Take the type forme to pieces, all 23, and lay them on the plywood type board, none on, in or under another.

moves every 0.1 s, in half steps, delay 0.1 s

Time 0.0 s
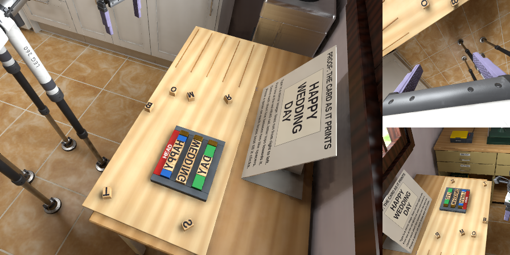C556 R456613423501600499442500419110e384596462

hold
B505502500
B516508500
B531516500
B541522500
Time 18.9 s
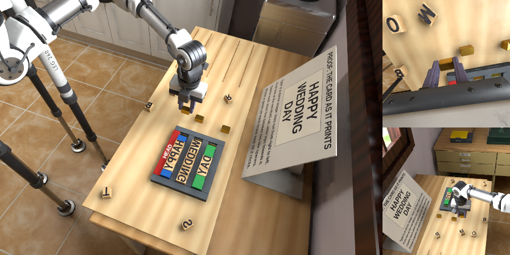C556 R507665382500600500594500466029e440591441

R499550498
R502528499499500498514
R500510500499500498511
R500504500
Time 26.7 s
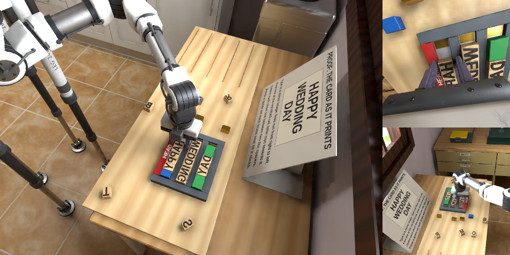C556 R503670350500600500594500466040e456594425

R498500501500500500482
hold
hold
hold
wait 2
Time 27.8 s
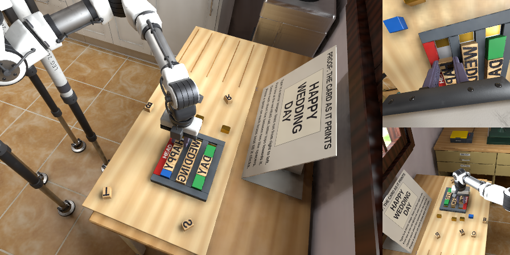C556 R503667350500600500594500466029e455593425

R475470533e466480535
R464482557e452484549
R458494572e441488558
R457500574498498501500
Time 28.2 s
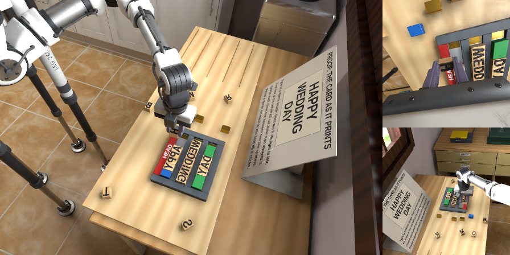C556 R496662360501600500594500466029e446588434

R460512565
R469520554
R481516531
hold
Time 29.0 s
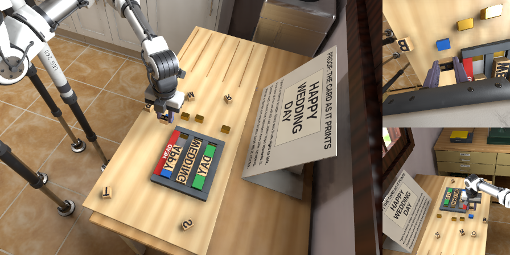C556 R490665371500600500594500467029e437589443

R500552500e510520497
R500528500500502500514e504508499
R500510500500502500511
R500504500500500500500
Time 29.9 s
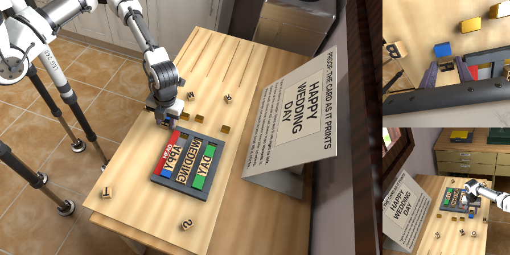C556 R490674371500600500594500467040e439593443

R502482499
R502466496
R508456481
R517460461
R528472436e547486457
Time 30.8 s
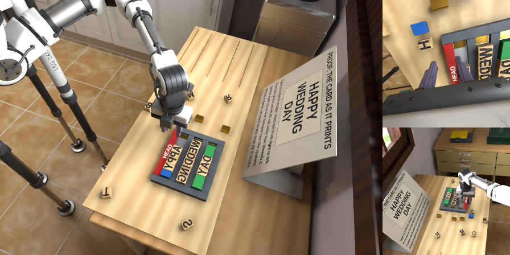C556 R496664355499600500594501466040e450589431

R519512454
R509522480
R502528493
R500526500
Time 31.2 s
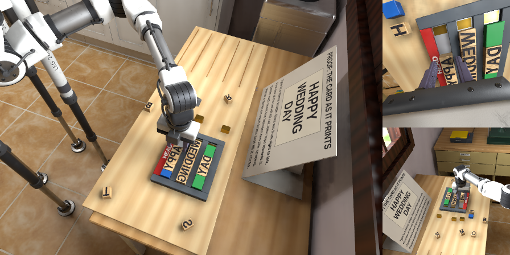C556 R501666344499600500594501466040e457592422

R500518500
hold
R500504500
hold
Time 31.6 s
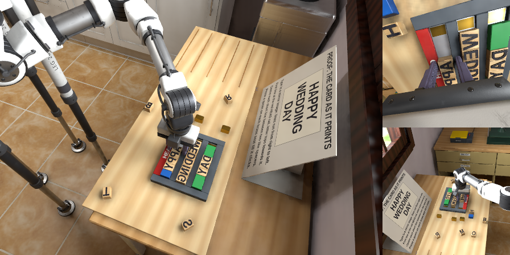C556 R501670344500600500594500467040e458594422

hold
R500500500500500500482
hold
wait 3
R500500500
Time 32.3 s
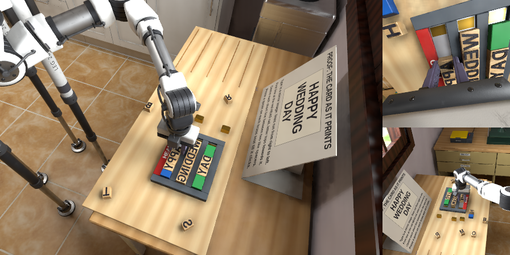C556 R501670344500600500594500467029e458594422

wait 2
R500494500502500499490
R501482502
R497470503
R492462506e488476510
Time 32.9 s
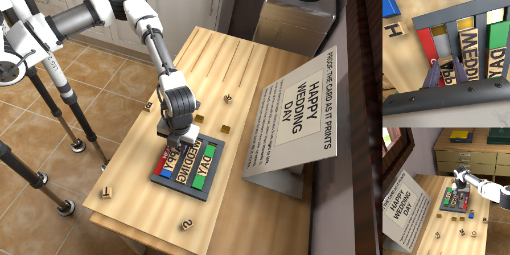C556 R501668344500600501594500466029e458593422

R471466518e475472526
R442476537e458474544
R424494546498500501500e447484558
R426512545
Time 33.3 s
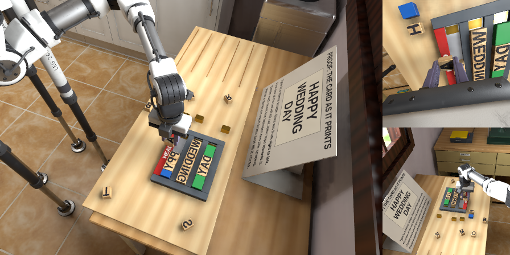C556 R491662351501600500594499466029e450588430

R445518534
R473512517
hold
hold
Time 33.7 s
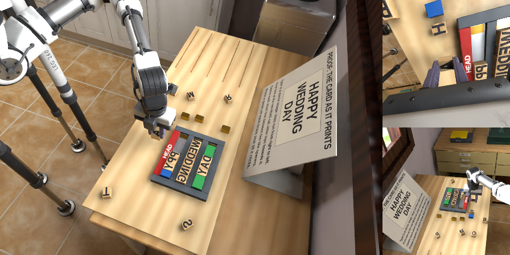C556 R484665355500600500594500466029e445588435

R500528500
R500552500
R500550500
R502528499500502500515
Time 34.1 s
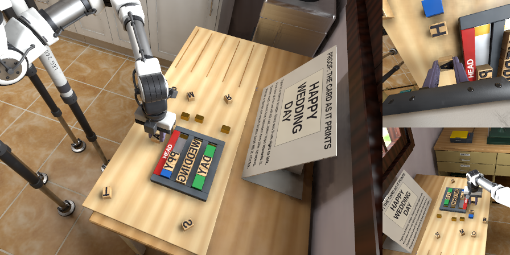C556 R484671355500600500594500467029e446591435

R500512500500500500511
hold
hold
hold
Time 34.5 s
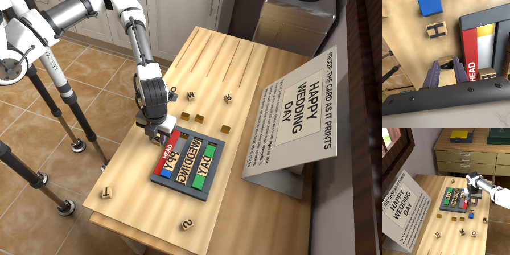C556 R484674355500600500594500466040e447593435

hold
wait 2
R500482500e496482498
R503464497
R516454485
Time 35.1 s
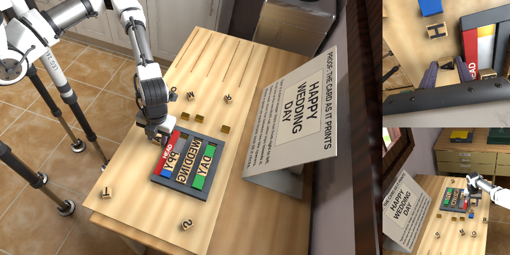C556 R484672355500600500594500466040e447590435

R529458469
R540472457
R545486454
R545496451e541502452
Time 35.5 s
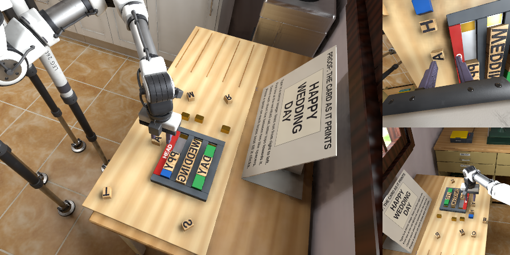C556 R489665350500600500594500466040e450589430

R545500454500500497500
R537504463
R524512476
R511522488
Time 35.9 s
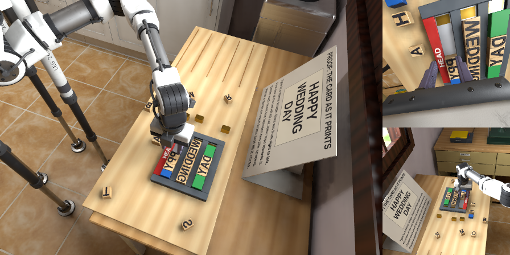C556 R497664341500600500594500466040e458590421

R503528495
R500526500
R500518500
hold
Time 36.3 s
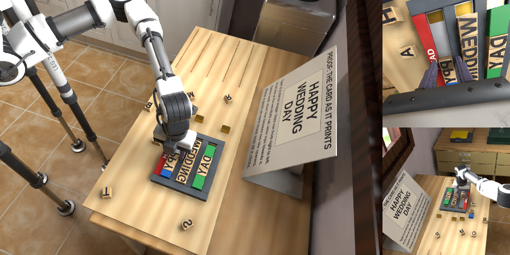C556 R499669339500600500594500466040e460594419

R500504500
hold
hold
hold
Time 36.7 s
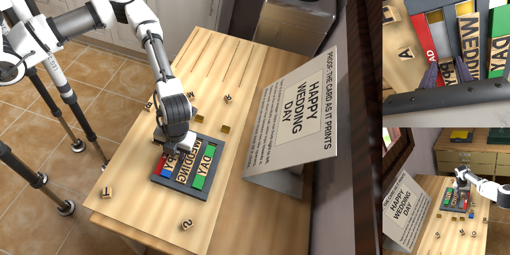C556 R499670339501600500594499467040e460594419

R500498500500502500482
hold
hold
hold
hold
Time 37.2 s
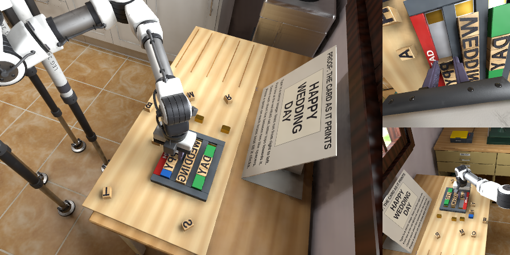C556 R499670339501600500594499466029e460594419

hold
R500494500
R501484502500498500490
R498472504e493478503
R492462506
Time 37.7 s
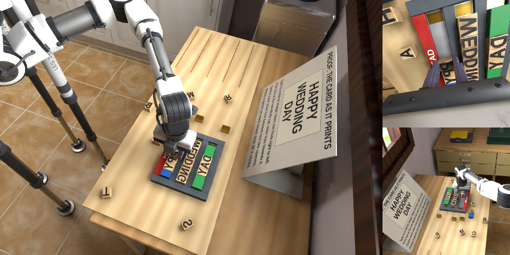C556 R499668339501600500594499466029e460593419

R469464512
R436476526
R420494534e460482545
R421512533500500503500e463490543
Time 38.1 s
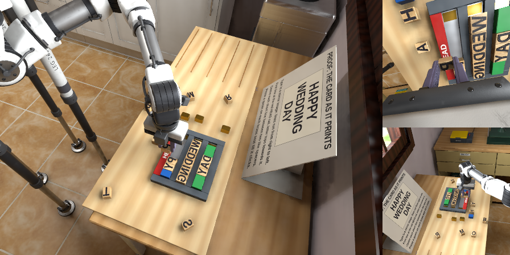C556 R488662344501600500594499466029e453587426

R444518522
R470512511
hold
hold
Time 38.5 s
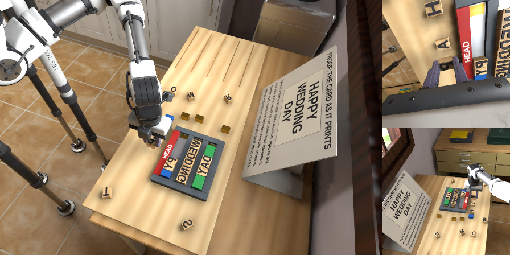C556 R481665347500600500594500466029e450587430

hold
R502528499
R502552499
R500552500
R500530500500500500514
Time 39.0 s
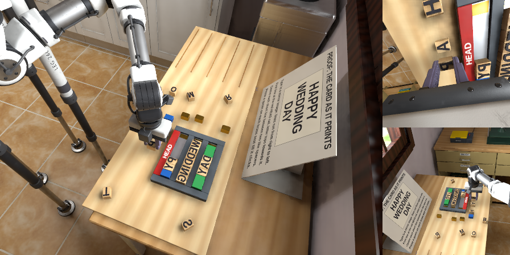C556 R481670347500600500594500466029e451590430

R500510500500500500511
hold
R500502500
hold
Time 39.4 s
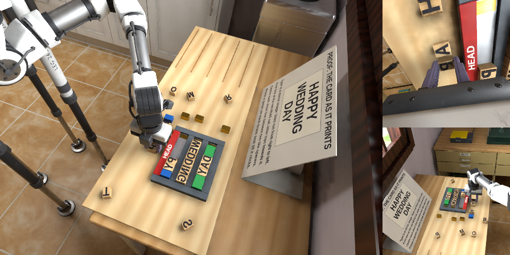C556 R481673347500600500594500467042e452592430

hold
hold
hold
R500482500
R503466497
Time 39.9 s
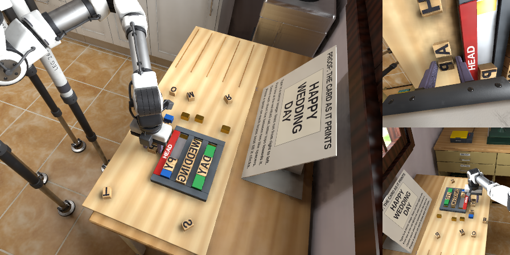C556 R481673347500600500594500467040e452592430

R517456486e504474486
R534462472
R559472455502500499500
R573486444
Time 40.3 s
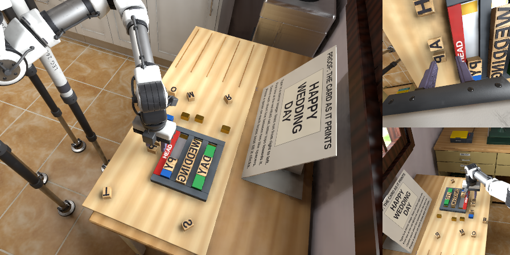C556 R485665343500600500594500467040e453588427

R564500448
R542512466e527508460
R521522485
R509528495
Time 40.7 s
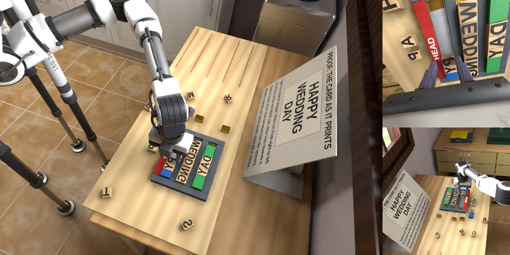C556 R496666334500600500594500466040e461591417

R502526499
R500518500
R500510500
hold
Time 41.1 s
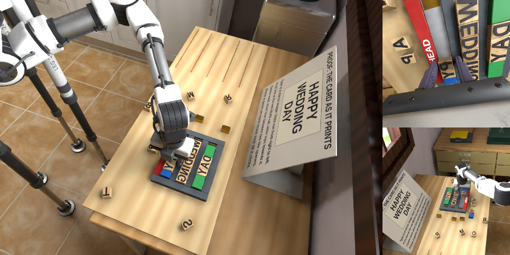C556 R497670334500600501594500466040e462593415

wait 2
R498498501500500500482
hold
R500500500
hold
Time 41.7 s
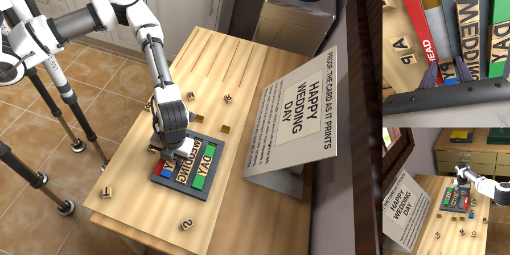C556 R497670334500600500594500467034e462593416

hold
hold
R500494500
R500484500500500500490
R497472503
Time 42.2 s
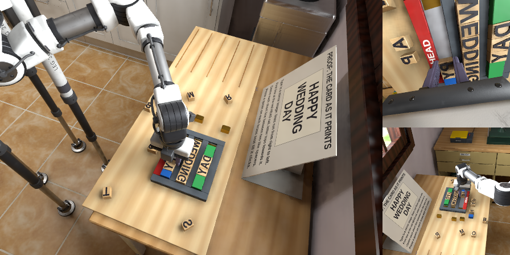C556 R497670334500600500594500467029e462593416

R491462505
R474464503
R451476496e488476510
R433488487e489478509
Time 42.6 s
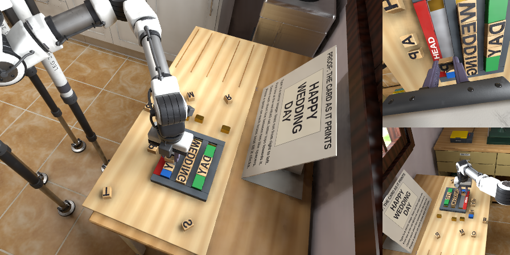C556 R495664335500600500594500466029e460590417

R425496483e492484506
R428506484e497492503
R437516486498500501500e498496501
R458518490e502502499
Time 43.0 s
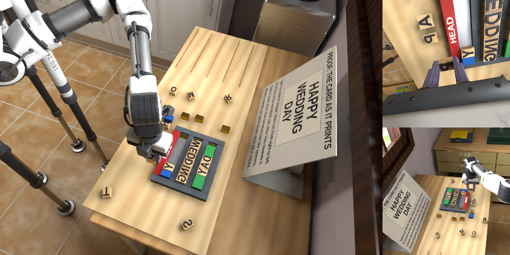C556 R481662332501600501594500466029e459586418

R479512496e502504499
Re502504499
hold
hold
